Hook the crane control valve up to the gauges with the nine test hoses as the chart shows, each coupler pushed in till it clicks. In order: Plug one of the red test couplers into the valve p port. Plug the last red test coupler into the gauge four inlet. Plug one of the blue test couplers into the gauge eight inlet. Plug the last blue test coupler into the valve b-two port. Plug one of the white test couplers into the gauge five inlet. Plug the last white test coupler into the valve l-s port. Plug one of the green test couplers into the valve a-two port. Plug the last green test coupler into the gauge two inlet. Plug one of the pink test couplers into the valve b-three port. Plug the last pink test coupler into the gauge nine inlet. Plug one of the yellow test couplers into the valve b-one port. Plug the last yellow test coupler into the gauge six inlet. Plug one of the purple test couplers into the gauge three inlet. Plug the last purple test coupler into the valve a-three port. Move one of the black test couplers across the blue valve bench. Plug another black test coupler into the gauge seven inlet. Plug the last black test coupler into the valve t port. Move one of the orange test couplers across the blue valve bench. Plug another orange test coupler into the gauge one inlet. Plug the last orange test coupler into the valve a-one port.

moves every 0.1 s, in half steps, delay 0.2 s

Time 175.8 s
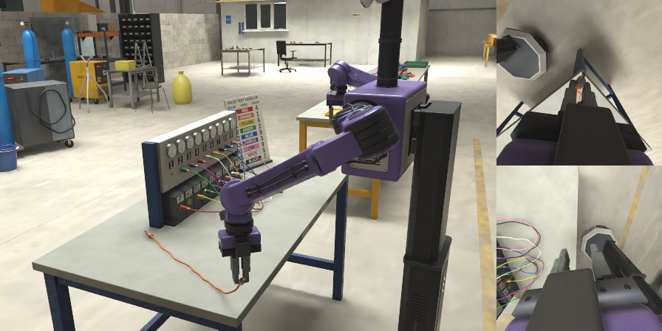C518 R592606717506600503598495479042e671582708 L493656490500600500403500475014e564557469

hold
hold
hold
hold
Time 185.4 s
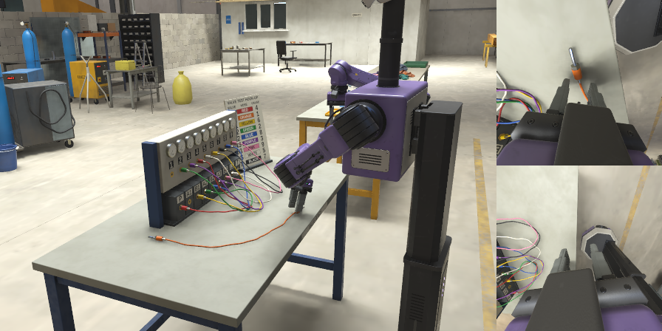C518 R593606716506600503598495479042e671582708 L546681657479597488550500413037e534615584

hold
hold
hold
hold
hold
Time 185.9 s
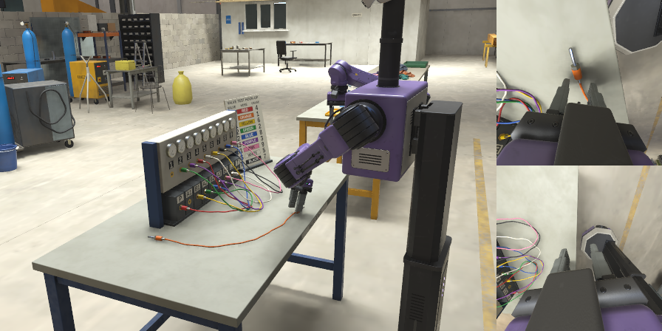C518 R593606716506600503598495479042e671582708 L546681657479597488550500413037e534615584

hold
L500476500
R499500497 L498450499500502500505
R496504492502502501500 L485420495501514498500
R493510483504504499500 L468412488502530494500
R488516471507508498500 L445430480503552490500
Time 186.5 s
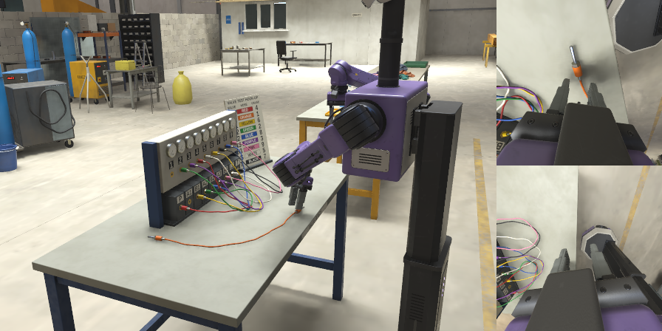C518 R593606716506600503598495479042e671582708 L546677657479597489549500413043e532613584

R483520463507510498500 L431458474502568488500
R477522461507512498500 L421480470502578486500e444488432
R474522462507512498500 L419484470500580485500e451488432
R470522469509512499500 L421486470499580485500
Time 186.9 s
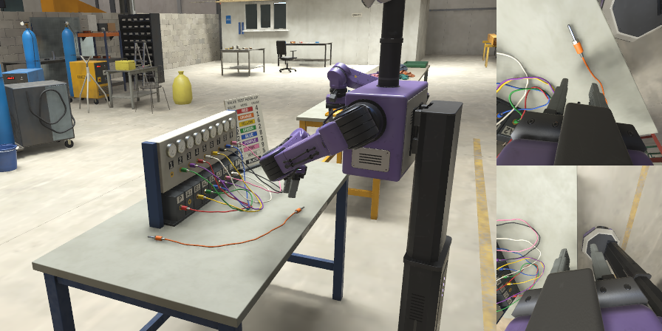C518 R591609712507600506597495475042e670581709 L537665654482598496524500403042e521607578

R465520472509510499500 L423486471496582486500
R463522471509510499500 L423486471496582486500
R464522469507512498500e450416518 L423488471494580487500
R465524464507512498500e441426515 L423486471494580487500
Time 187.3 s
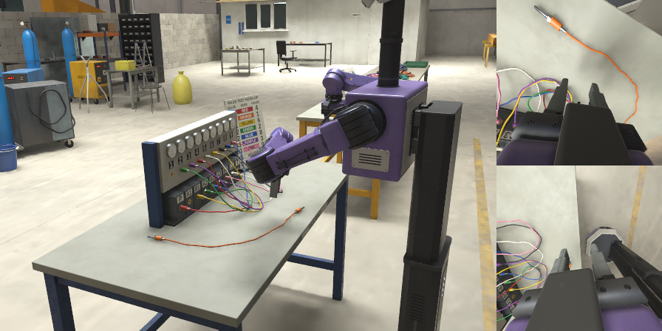C518 R586613706509599511595495468042e665573713 L522662648490600502473500404042e512604566

R466524462507512498500e435432513 L425486472491580489500
R469526459507510498500e428436508 L425486472489580490500
R472528455507512498500 L425486472488580492500
R477528453507512498500 L427486472487582494500
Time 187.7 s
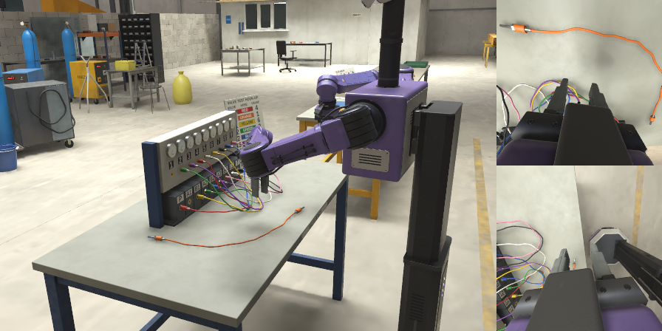C518 R580617700512598516592495461042e655558716 L507659642499600501429500429042e507597561

R480528452507512498500 L428486470487582494500
R482526450508510496500 L428486470486582498500
R485526449508510496500 L428484470485580500500
R491526449506510496500 L428484470485580501500
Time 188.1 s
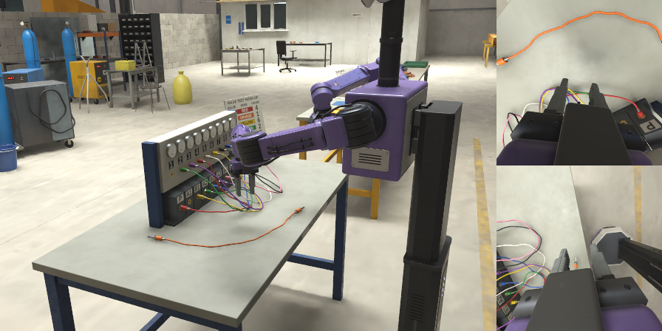C518 R576622692516597520588495453042e640549716 L493657638502600492404500473042e504589562

R496526448505512497500 L428486468485580501500e497470503
R501524450505512497500 L428486468486582504500e495474496
R503524451508512496500 L431486467486582506500e494478492
R501526452508510496500 L429488467487580508500
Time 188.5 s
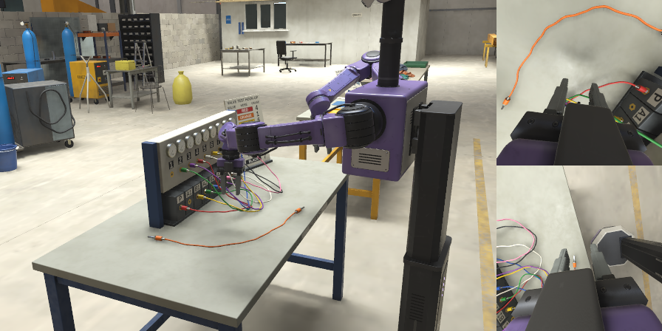C518 R574626683520595523585495447042e626546715 L478654633496598483403500523042e503582564

R496532455508510496500 L431496465489580509500
R490542459506512494500 L433504466490580511500
R486548464506512494500 L437508467489580513500
R484556465506512494500 L439514468491580516500
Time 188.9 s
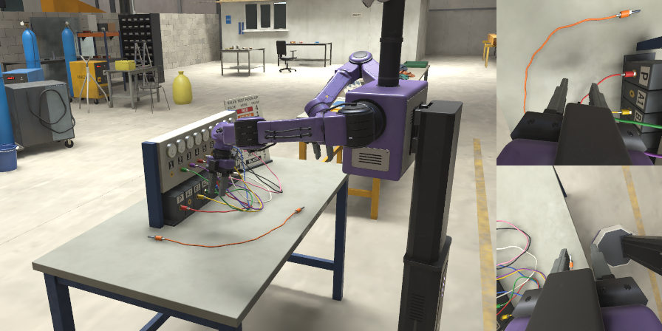C518 R574631674524593526581496441042e612546713 L465652628482597481427500568042e502578561

R486562466508510494500 L442520471493580517500
R487568469508512494500 L445526470494580517500
R487570469508512494500 L447528470496580518500e494514429
R486570470508512494500 L447526470501576517500
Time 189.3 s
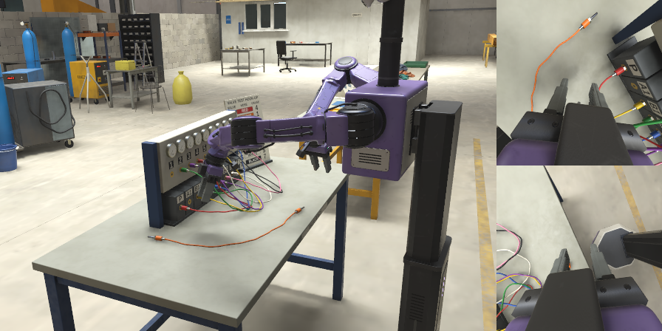C518 R572639668530591528576495435042e597552708 L455653624467594487463500593042e500576553

R486566472506510494500 L450526473503572516500
R488552477506508496500 L459518478504556514500
R493538483 L471514484503540509500
R499520491 L485506493503522505500
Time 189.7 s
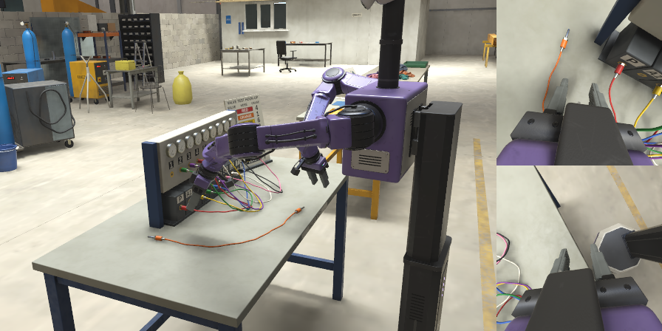C518 R569653662537588531570496429042e585562701 L445659620454589508518500598042e499579540

R501508498500500500500
hold
L500500500
hold
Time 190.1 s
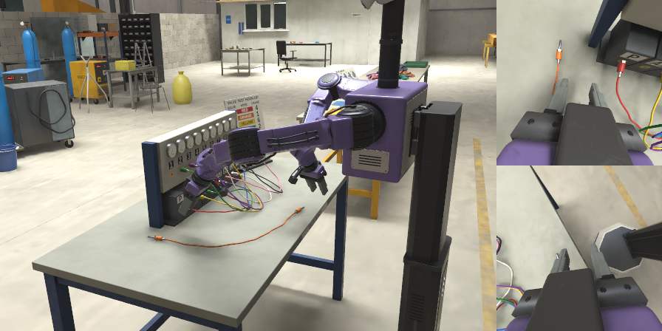C518 R568658659539587532569496428042e582566699 L441660618453586518536500593042e499580535

hold
hold
B501500501
B510500508
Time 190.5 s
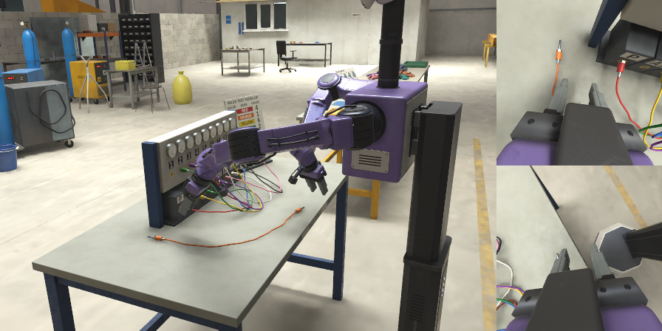C518 R568658659539587532569496428042e582566698 L441661618453586518536500593042e499580535

B525500520
B538501531
L489510501498500499500 B541501533
B533501527
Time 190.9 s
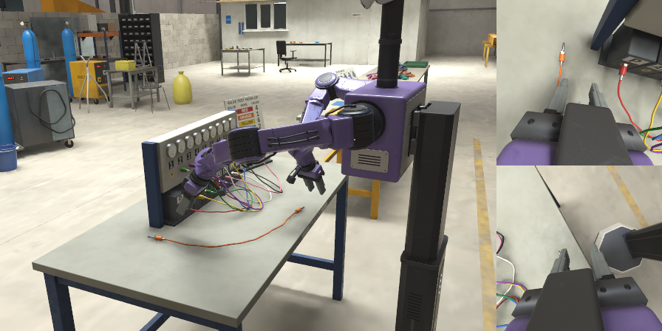C518 R564658660537587533571496429042e575566700 L438659615452586517533500594042e497580534

B518500514
L513488500
hold
hold
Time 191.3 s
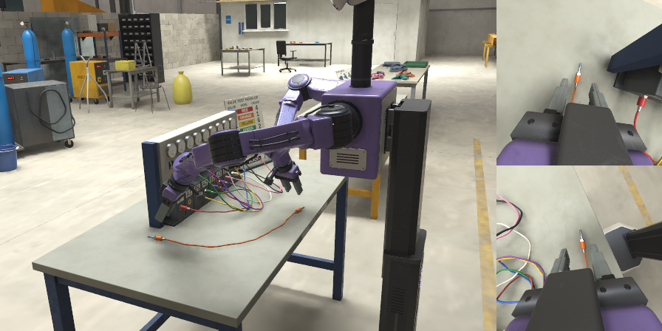C518 R543659663536586535576495435042e555566702 L421662608452587512526500597042e489580531

hold
hold
hold
hold
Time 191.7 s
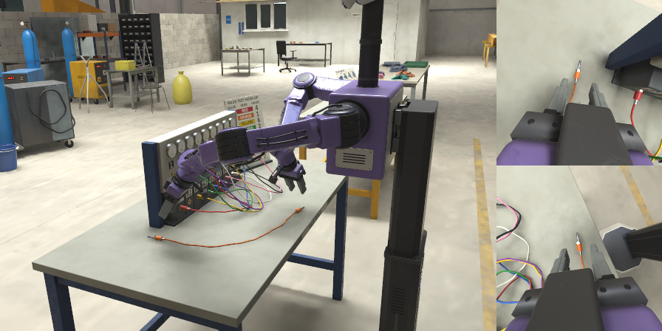C518 R547658662535587536576496435042e555566702 L425659608451586513526500596042e490580532

hold
hold
hold
hold
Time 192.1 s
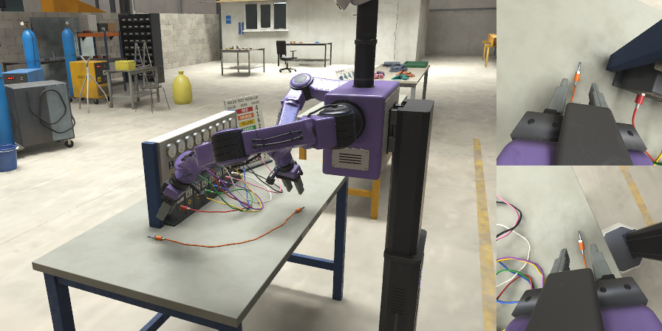C518 R546658662535587535576496435042e555566702 L423661608451586513526501596042e489580532

R492520493500496500500 L494522498500502500500
R490538484500494500500 L495538496500504500500
R488548477500492500500 L497552495500506500500
R488544477500492500500 L496550494501506498500
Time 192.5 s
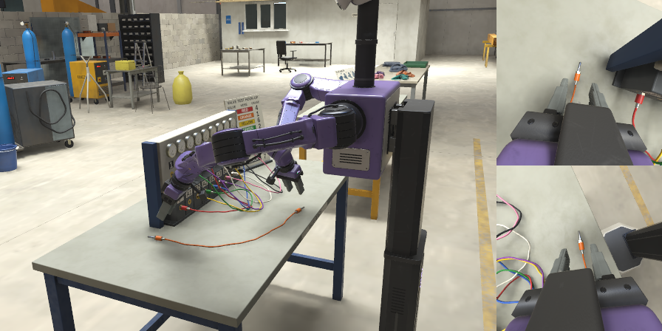C518 R545658662535587535576496435042e555566702 L423661608451586513526500596042e489580532

R490530484 L495534496
hold
hold
hold
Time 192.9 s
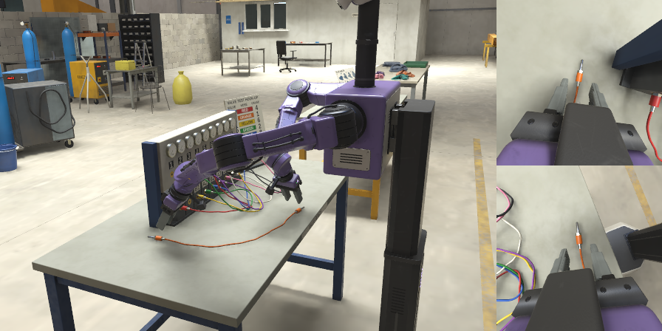C518 R543666658534586537579496439042e551572697 L422669607452587514529500596042e490584534

R502500501
hold
hold
R507514511506502496491 L492514504504500508491
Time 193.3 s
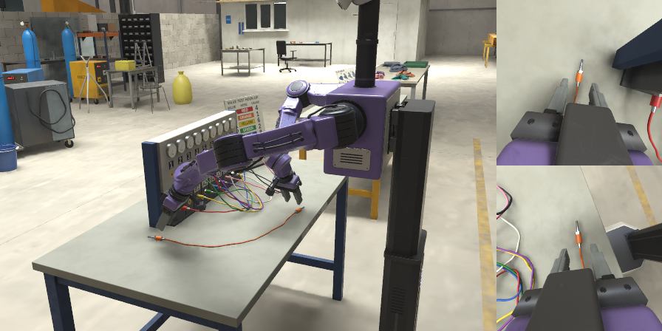C518 R543667658533586537579496439042e551572697 L422670608452587515530500595042e490584534

R515528524513504492500 L483528507505502516500
R522546535519506485500 L474546510507502523500
R524552537520506483500 L467552510508502526500
R519552527516504488500 L477554507507502519500
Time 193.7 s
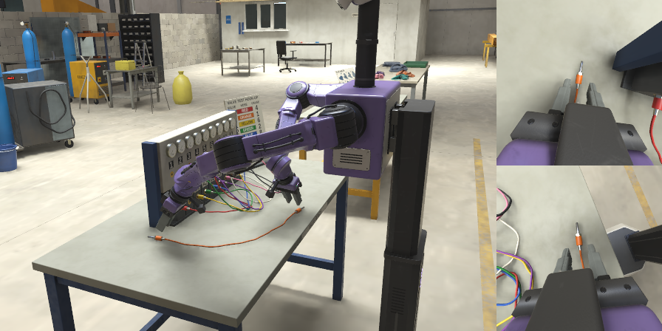C518 R544670660536584540578496438033e550574696 L421672608449585516530500595033e490586534

R512544514508502494500 L488546505505502512500
R504526506 L497526503
hold
R500502500
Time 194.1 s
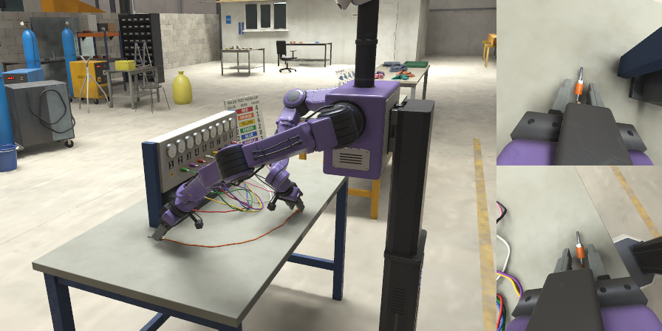C518 R547679665544577547576496435033e548580691 L416681610440577520531500595033e492593538

R500500500500500500500
hold
R500500500500500500467 L500500500500500500467
hold
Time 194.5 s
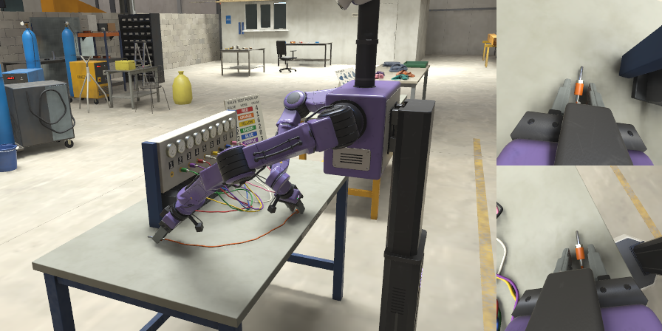C518 R548680665544577547576496435033e548581691 L416683610439576520531500595033e492595539

hold
hold
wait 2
R497476497500494500500 L504478499e499492485
R489452496502486501500 L511452497499500497500e495474471
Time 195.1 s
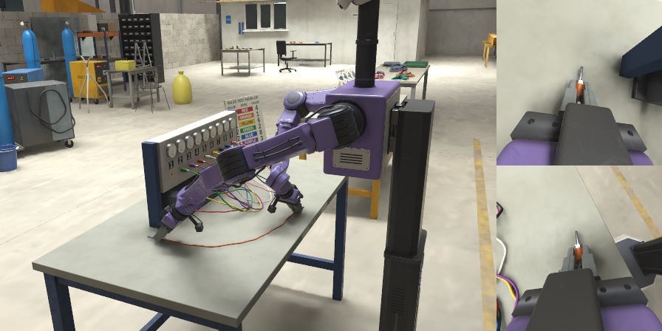C518 R548680665544577547576496435015e548581691 L416683610439576520531500595015e492595539

R469420498501474503500 L523412493498500493500e489444455
R449404502503464503500 L537388489497502484500e490424446
R423398511503454505500 L549376486493504475500e495418444
R408402519504450506500 L557376485491504468500
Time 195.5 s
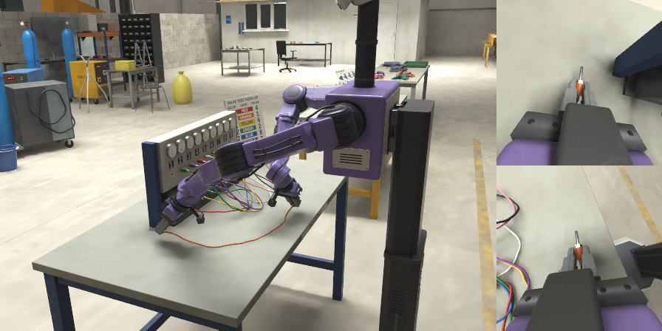C518 R545673665539577550581497441015e547575690 L418675609440577520531500595015e491590534

R396408523504448508500 L561378486490504465500
R395410525504448508500 L562380489491504463500
R396412523503446509500 L561384492492504466500
R398416522501446511500 L559392498493504470500
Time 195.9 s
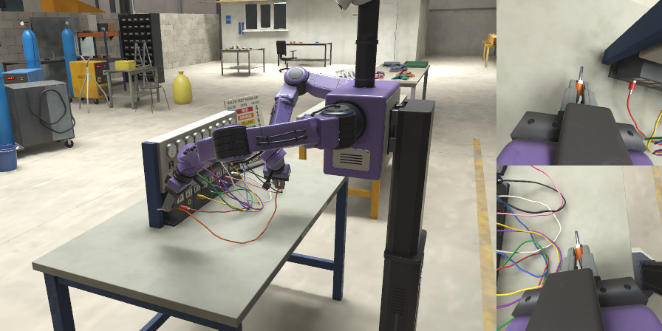C518 R527653668517577561596501472015e547558687 L429651606456588517534498594015e491576525

R402426519500446513500 L554408507497504478500e505462491
R406438518500448513500 L545426517499502485500
R409450515498448514500 L534446530504502495500
R415460510498448514500 L527464540508502502500
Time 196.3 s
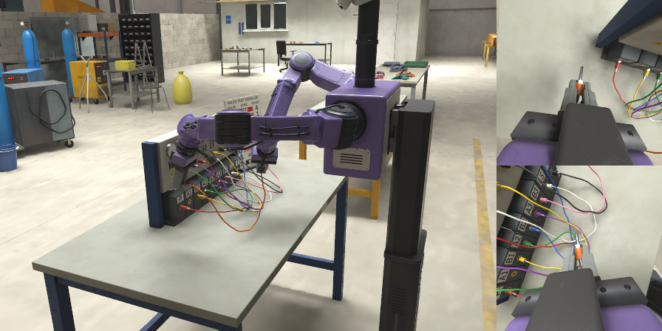C518 R508638671490577563600508506015e551544687 L440632606472595516536495593015e492565521

R420468506495448515500 L519482550511502512500
R425476503493448515500 L515494557513502517500
R425480503491450514500 L511502562516500522500
R425484503491450514500 L510506566518500523500
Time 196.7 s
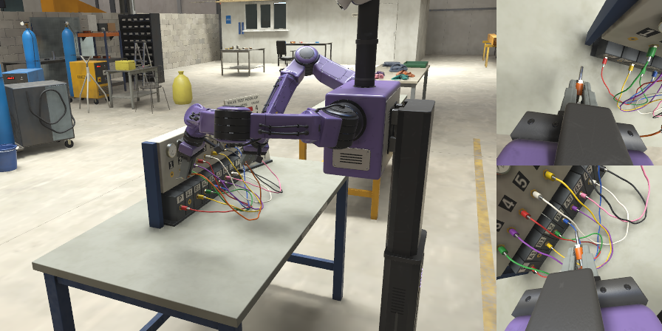C518 R494631673468576556593515533015e556539692 L444626612471594519536492593015e492563522

R425486505489450513500 L510506566517500524500
R425488505487448513500e535532560 L510506566518500523500
R426494501486448512500 L510506566516500522500
R426508495486450512500 L506508565517500520500
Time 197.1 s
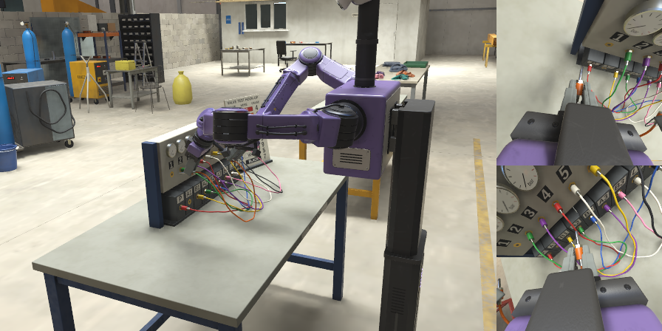C518 R480628673446575538577525559015e561540700 L446627624458586528538488592015e490564526

R431552478484458512500 L497516556514500515500
R441598462484468510500 L485520546512500508500e493530527
R453632449485476508500 L476526534508500502500
R460640443487482506500 L472526529506500500500
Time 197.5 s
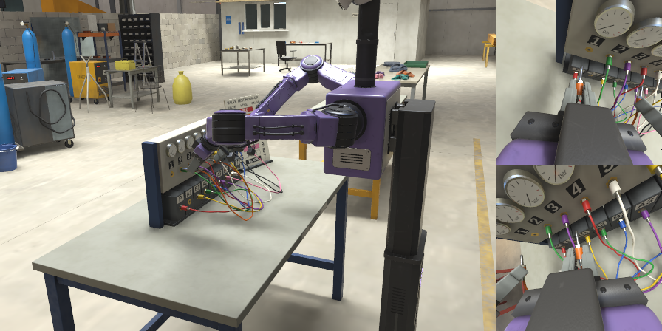C518 R465631671432572511551536578015e564549707 L447628637447577537539484590015e489567532

R460636443490488505500e459630464 L471528526e497514516
R456624442492494504500 L469526526
R460596449495498503500 L470526520502502501500
R469568460 L476522515
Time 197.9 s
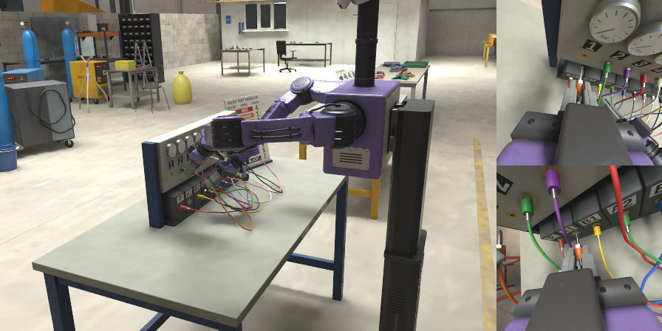C518 R456655662429570499541543580015e556570703 L441633642447575540540481590015e488572537

R482536477 L486512506
L495502503500500500500
hold
L502498501
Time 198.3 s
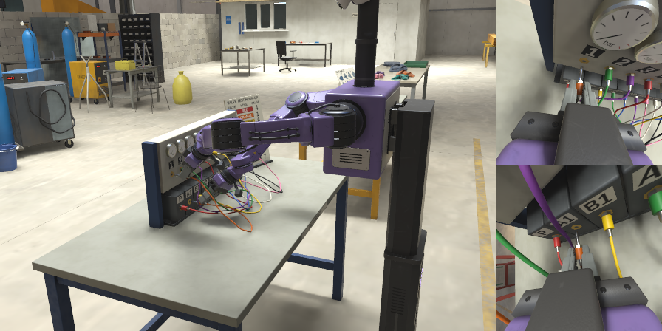C518 R451667655428570497540545580015e551583694 L437637645447575540540480589015e488574542

hold
hold
hold
R495502503 L493500502
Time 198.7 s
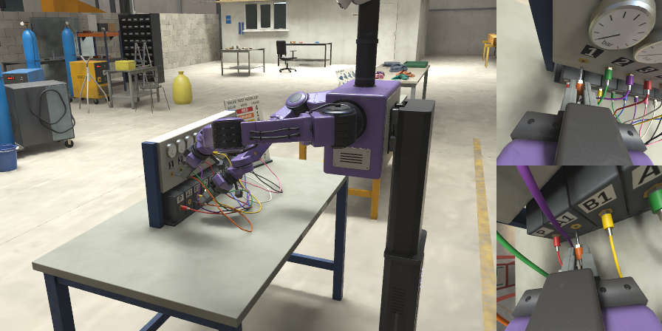C518 R451667655428569497540545580015e550583694 L438637645447575540540480589015e488574542

R488500505 L487502506
R482500509 L482502509
R480500508 L482502509
R482500509 L483500507
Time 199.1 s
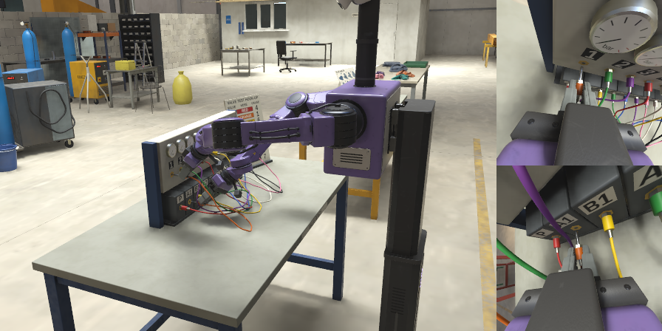C518 R450667656428570497540545580015e550583694 L436637646447575540540480589015e488574543

R486500506 L486498506e500510506
R490498505 L489500503500498500500e501508503
hold
hold
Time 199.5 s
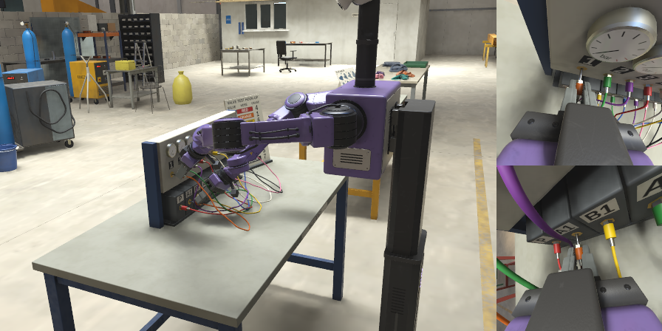C518 R447667657428570497540545580015e549583692 L434637647448575541541480589015e488575545

hold
hold
R497500501 L484500503
R495500503 L472500510
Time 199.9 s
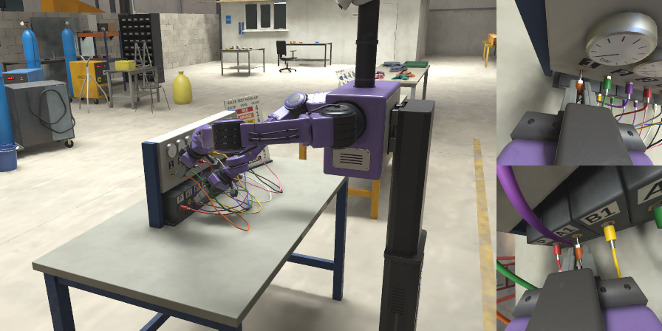C518 R446667658428570497540545580015e549583691 L433637648447575541540480589015e488576545

L462500513
R492500504 L462500513
R491502503 L467500512
R486502506 L472502510
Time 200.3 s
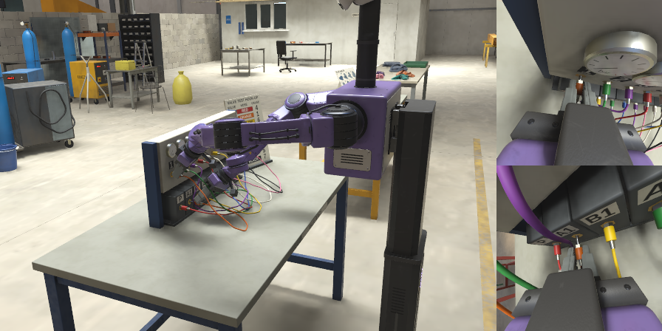C518 R446667658428570497540545580015e548583691 L430637649448576540540480589015e488576548

R479504508 L479502506
R471504512
R466504514 L487500502
R465502516 L492500499
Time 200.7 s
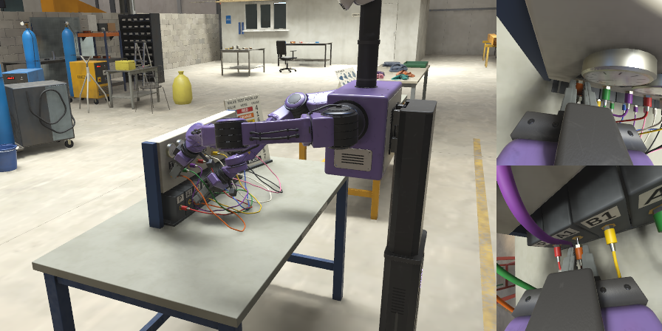C518 R445667658429570497540545580015e548583690 L428637650449576540540480590015e488577551

R467500517 L496500499
R475500513
R480500510 L498500499
R482500511
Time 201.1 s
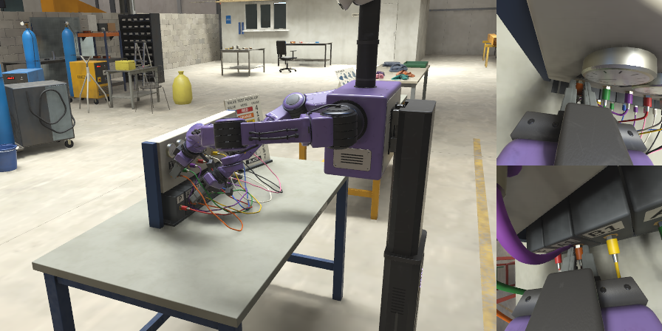C518 R442667660429570496540545580015e546583686 L428637650448575540540480590015e488576550

R487500508
R492500506 L499500497
R497500503 L501500496
R500500500 L504502495
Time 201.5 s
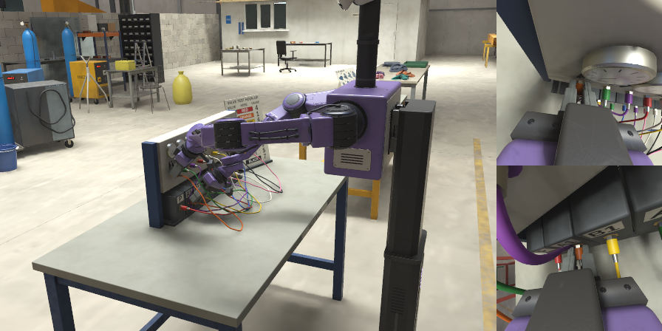C518 R442667660429570496540545580015e546583686 L428637650447575540540480590015e488576550

R502500501 L504502493
hold
L504500493
hold
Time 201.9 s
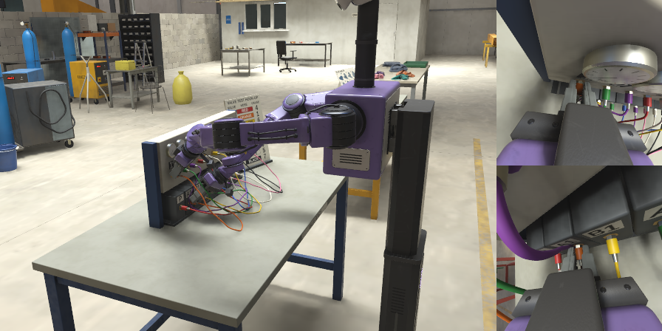C518 R442667660428569497540545580015e547583688 L428637650447574541540480589015e488576549

hold
R500500500500500500514 L504500493498498499514
hold
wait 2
R508496501 L505496497
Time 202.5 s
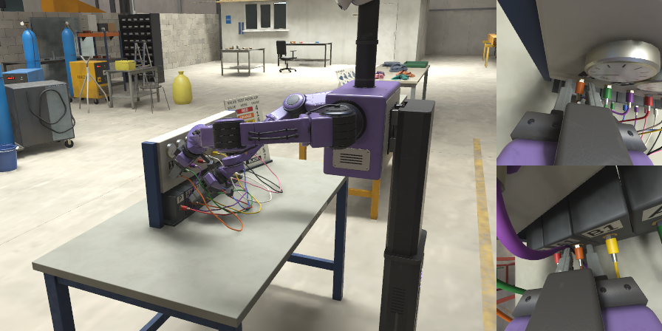C518 R442667660428569496539545580029e547584688 L428637649447575540540480590029e488576548

R525484506 L516484490
R549462516501500498500 L535464478
R574436524e542440579 L553446465e498472442
R580410532503502499500e553420584 L561448461
